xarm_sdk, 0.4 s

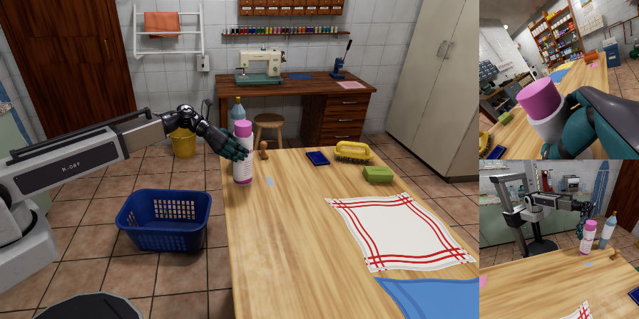R 714 -315 154, 71 -53 -47, -61 -79 -2, 78, tips 16 7 123, 21 100 120, 4 99 123, -13 98 120, -28 96 102. Camera 15 -857 649, 66 52 -53, 62 -78 0
arm.set_servo_cartesian([714.0, -315.3, 153.8, -177.4, -62.0, -39.7])
arm.set_gripper_position(709)
arm.move_thumb(15.8, 7.1, 122.6)
arm.move_index(20.6, 100.4, 120.0)
arm.move_middle(3.9, 99.0, 123.2)
arm.move_ring(-13.2, 97.6, 119.8)
arm.move_little(-28.1, 95.7, 101.5)

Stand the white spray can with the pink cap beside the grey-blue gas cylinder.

arm.set_servo_cartesian([713.8, -315.3, 154.0, -177.5, -62.0, -39.7])
arm.set_gripper_position(850)
arm.move_thumb(15.3, -10.5, 121.6)
arm.move_index(20.6, 103.4, 119.0)
arm.move_middle(3.9, 104.7, 123.1)
arm.move_ring(-12.3, 105.4, 119.0)
arm.move_little(-28.1, 101.5, 98.6)
